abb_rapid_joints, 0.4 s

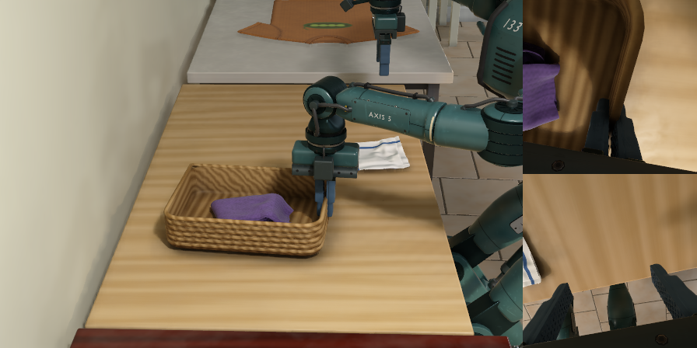R joints 99 48 -79 124 -74 101 -102, 348 -164 139, -1 0 -100, 0 -100 0, 86. L joints 92 62 -91 92 91 -91 -66, 482 360 47, -1 0 -100, -99 11 1, 5. Torso joints 249. Base. Camera 507 1676 758, 6 -90 -44, -100 -6 -2
T_ROB_R: MoveAbsJ [99.2,48.0,-78.9,123.6,-74.3,101.4,-102.1], vmax, fine, tool0;
T_ROB_R: g_MoveTo 86.4;
T_ROB_L: MoveAbsJ [92.2,61.9,-91.0,92.0,91.3,-91.2,-66.3], vmax, fine, tool0;
T_ROB_L: g_MoveTo 4.7;
Set_torso [248.7];
Set_base [0.0,0.0,0.0];

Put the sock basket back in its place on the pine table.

T_ROB_L: MoveAbsJ [93.6,62.2,-89.9,92.3,91.8,-92.9,-66.2], vmax, fine, tool0;
T_ROB_L: g_MoveTo 0.0;
Set_base [0.0,0.2,0.0];
